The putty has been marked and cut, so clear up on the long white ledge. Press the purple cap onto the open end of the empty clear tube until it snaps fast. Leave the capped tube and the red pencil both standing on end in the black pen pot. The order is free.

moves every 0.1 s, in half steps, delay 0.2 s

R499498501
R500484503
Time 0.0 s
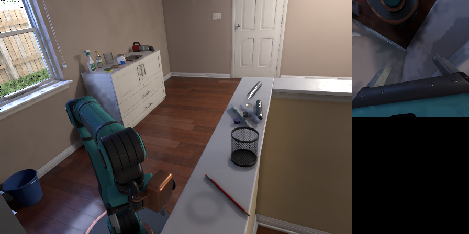C528 R464628344500600500593500536110

R500462503500498500495
R505428510500494497500
R512396519500486494500
R524382533498474490500
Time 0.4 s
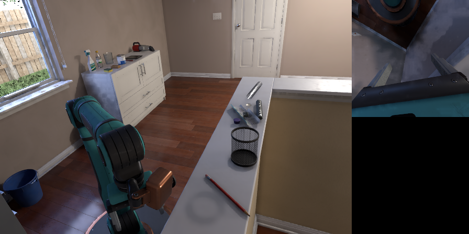C528 R464625344500600500593500537105

R536386547498464487495
R546402562498456485500
R555420576499452483497
R564440590499450483500
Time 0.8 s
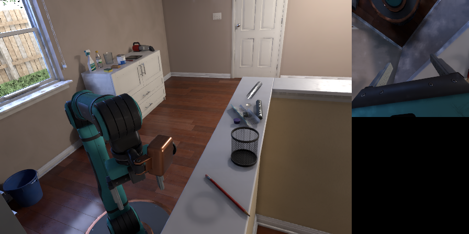C528 R468607349505600500587496549100

R573458604501450482497
R581474616501450482500
R587488624499450480497
R591496628499450480500
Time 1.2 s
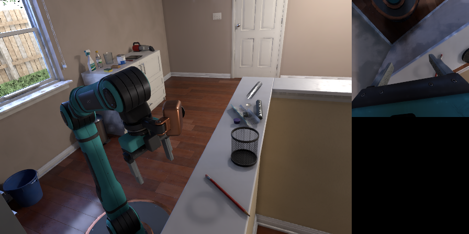C528 R478598363514599501570489571094

R594502631501452482500
R594504634501452482500
R594504634501452482495
R593504635501452482500
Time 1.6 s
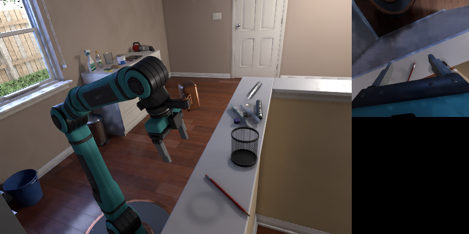C528 R491597379521598504550485585091

R592502633501452482497
R591502634501452482500
R591502634501452482500
R590504635501454482500
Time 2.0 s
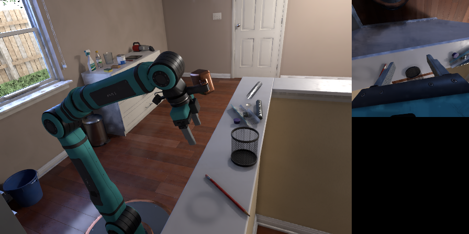C528 R508598402529595511522482596083

R591504634501454482495
R591504634501452482500
R591504634501452482497
R591504634501452482500
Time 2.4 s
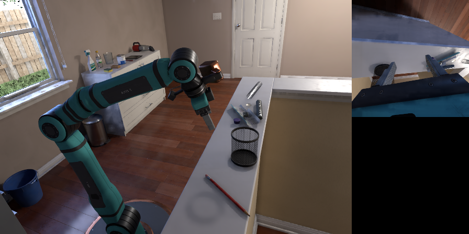C528 R521599420533593517499482598078

R591504634501452482500
R591504634501452482500
R591504634499452483495
R590504635501452484500
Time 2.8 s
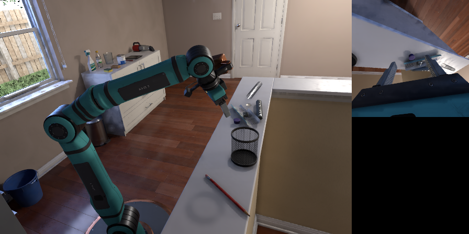C528 R537599442536589526469485594075

R588504634502452483497
R585506634501452482500
R585504634501452482500
R585504634499454483500
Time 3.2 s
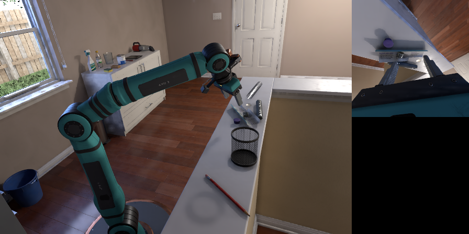C528 R552600463536587535445489582067

R585502634501454484495
R584502630501460484500
R578502622501466487500
R569506608501476490500
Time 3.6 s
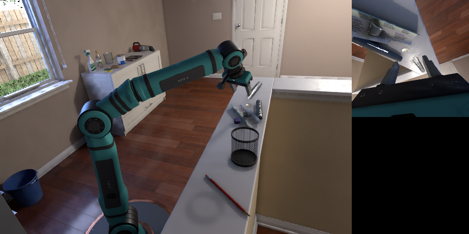C528 R566601483533584543425496566062

R558514590501484493500
R543520568501490496500
R527520547501494499503
R515516528
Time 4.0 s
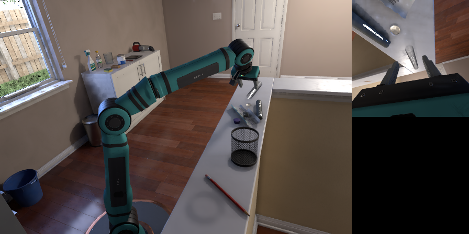C528 R578602500531582547417500556062

R506508514501498499495
R502504507
hold
hold
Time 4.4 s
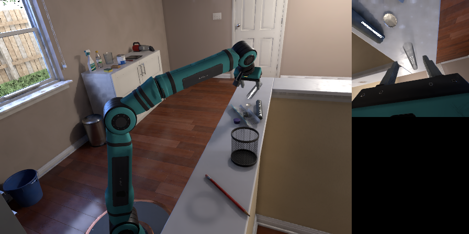C528 R581605504531582548416500554060

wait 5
R496496502
R494494503
hold
hold
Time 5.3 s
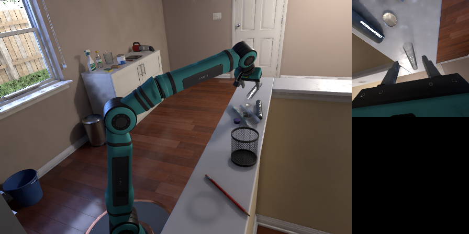C528 R581605504531582549416500554060

hold
hold
R502512510500502500494
R508528518500502500486
R514544526
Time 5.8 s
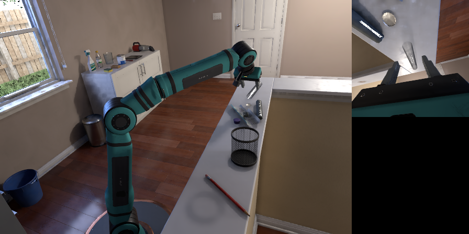C528 R581605504531582549416500554060

R515552531499500499496
R514548529
R512538525
R509528519500500500500
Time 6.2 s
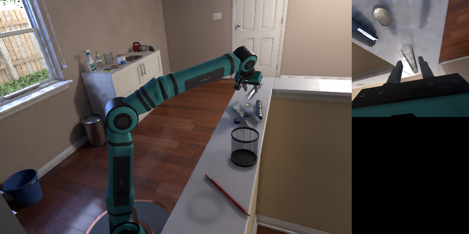C528 R583612508531582548416500554042

R505520515
R503512511
hold
hold
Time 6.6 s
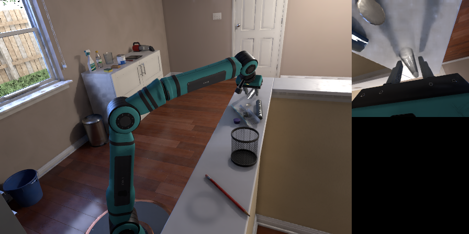C528 R585617511531582548416500554042

R496498502500500500478
R496498502
hold
hold
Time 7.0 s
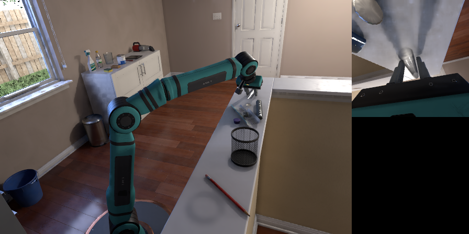C528 R585618512531582548416500554027

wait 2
R497476500500500500490
R497454500
R497436500
R497432500
R499440501
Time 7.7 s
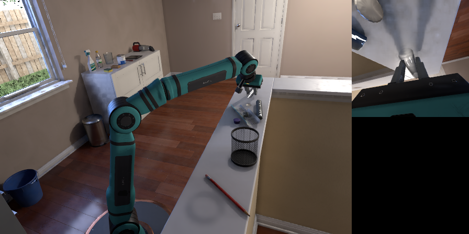C528 R585615512531582548416500554028

R499452501
R497468503
hold
hold
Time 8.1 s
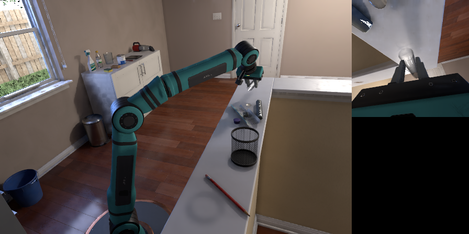C528 R585606511531582548416500554028

hold
hold
R497476497499500499500
R493454490494498500500
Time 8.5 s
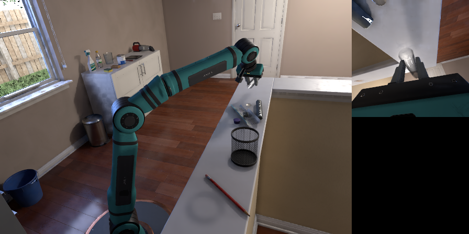C528 R585604512531582548416500554028

R486430471484492499500
R478422447473484500500
R470428423463478498500
R465442405457476499500
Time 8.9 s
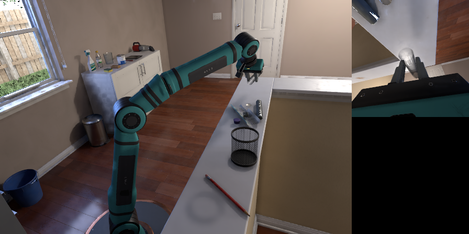C528 R584597509530584545415502552028

R462456391455476499500
R460462384455476499500
R459464380453474500500
R459464380452474499500
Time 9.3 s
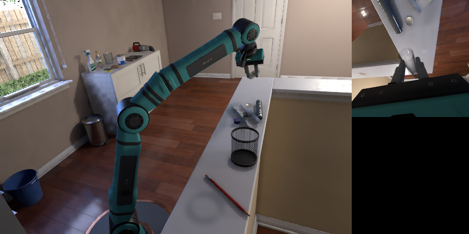C528 R579588494526592530409513539028

R459464380452474499500
R460464381452476499500
R460464381452476499500
R460464381452476499500
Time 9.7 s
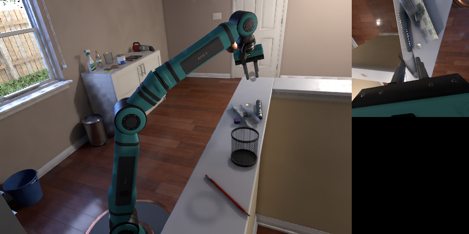C528 R573583475524597510405522521028

R460462381452474499500
R460460381452474499500
R459460383452474499500
R459458383453476497500
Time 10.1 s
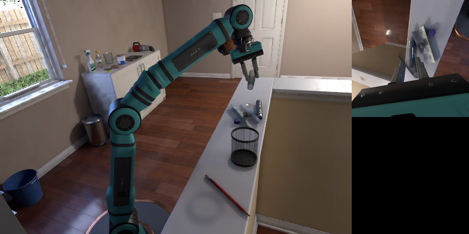C528 R568578459525596491403525505028

R460458384453476497500
R462458382452476499500
R463458384452474499500
R463458384452474499500
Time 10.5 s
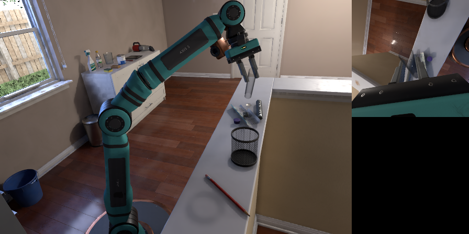C528 R562572440528592472404525485028

R463456384453474497500
R465456385453474497500
R465456385452474499500
R465456385452476499500
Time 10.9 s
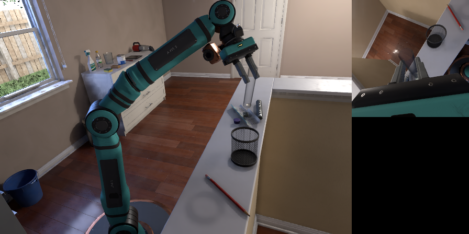C528 R556565420535581452409518464028

R466458389455478499500
R467460395460480499500
R468468405467482497500
R472476416474486498500
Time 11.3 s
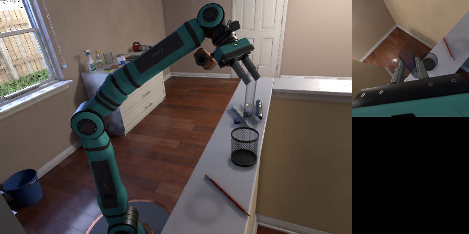C528 R551558402542567439415508449028

R477492437482490499500
R483504460
R489508479
hold
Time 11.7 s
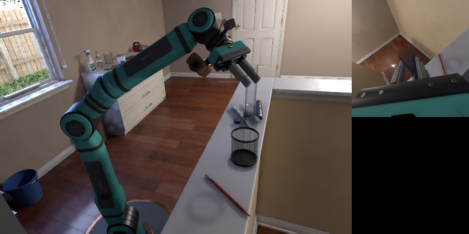C528 R548555389548559434419501442028

hold
hold
hold
R496516502
R496536502
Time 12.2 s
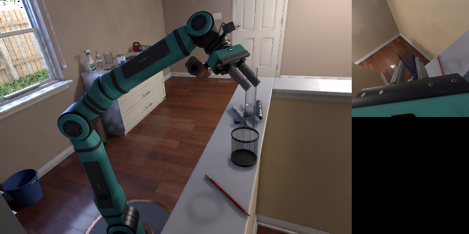C528 R547557387548558434419500441028

R497564500499500499500
R497584500
R499592501
R499590501
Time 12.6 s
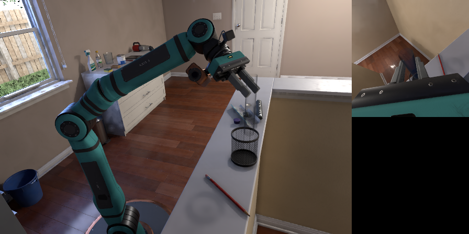C528 R547563387548557434419500441028

R499578501
R497564500
R497550500
R494536500
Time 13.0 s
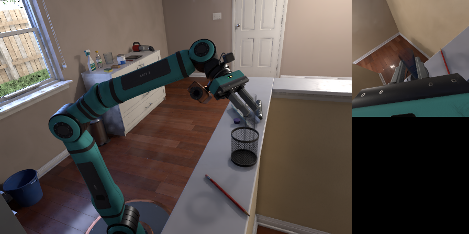C528 R547577387548557433419500441028

R494526500
R496520502
R497512503
R497506503
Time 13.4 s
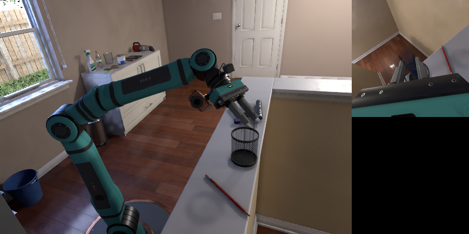C528 R547583387548557433419500441028

hold
hold
hold
R499500501501500501518
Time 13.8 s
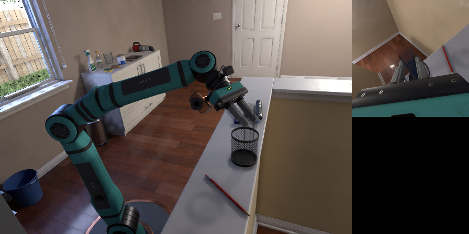C528 R547585387549557433419500441028

hold
hold
hold
R496498502
hold
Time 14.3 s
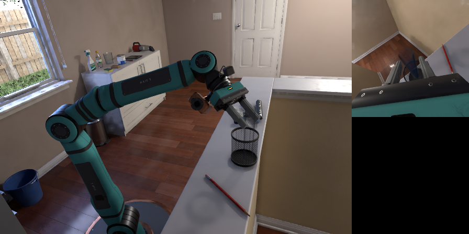C528 R547585387548557434419500441046

hold
hold
hold
hold
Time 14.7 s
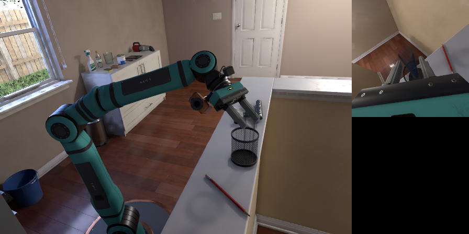C528 R547585387548557434419500441046

R486490517500496500500
R474484536500492503504
R467484562503482508500
R468492582509472514500
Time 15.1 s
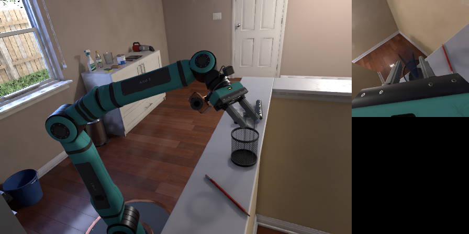C528 R547585388549557434420500440046

R478510600511464518500
R488524609513460521500
R496538616513458521500
R500544617513456521503
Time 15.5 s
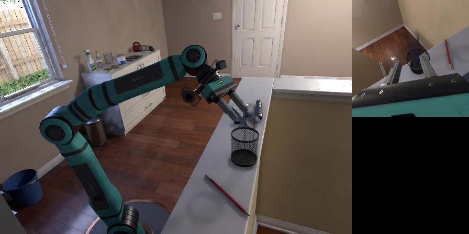C528 R542584401553563444429497429050

R501548619512456522500
R500548620514456524496
R500548620514456524500
R499546619515456522500
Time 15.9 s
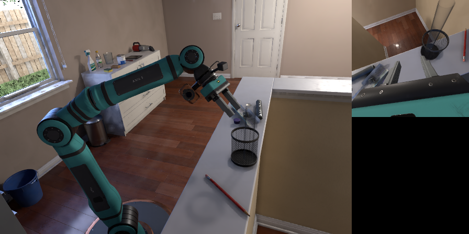C528 R543590416556572459445495417053

R500544615513458521500
R501540605513460518500
R503540588512466517500
R507540569509472514504
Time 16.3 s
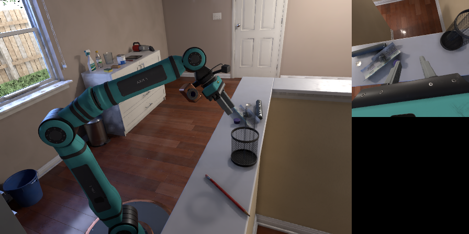C528 R543599437554582479469496405049

R509536546507482510500
R509530528503488506497
R506520514503494503500
R503510506
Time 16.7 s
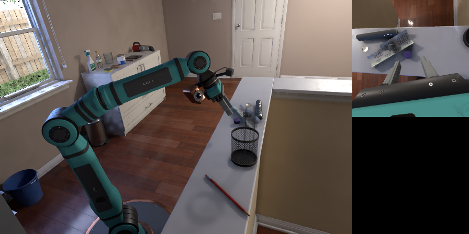C528 R544605447550586490483499401053

hold
hold
hold
hold
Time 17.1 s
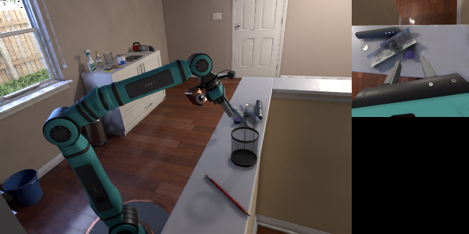C528 R545607448549587492485500401050

hold
R507514501500500500494
R517530499500500500489
R524542498
R524544498
R520536499
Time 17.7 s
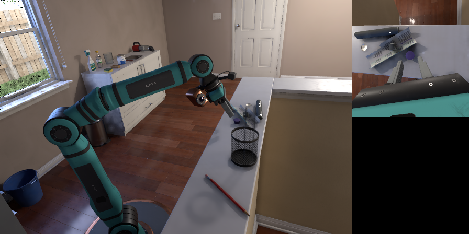C528 R547609448549587492485500401039

R514528499
hold
hold
hold
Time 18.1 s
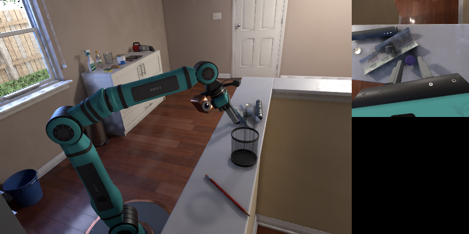C528 R551616447549587492485500401039

R496498502500500500482
hold
hold
R499498501
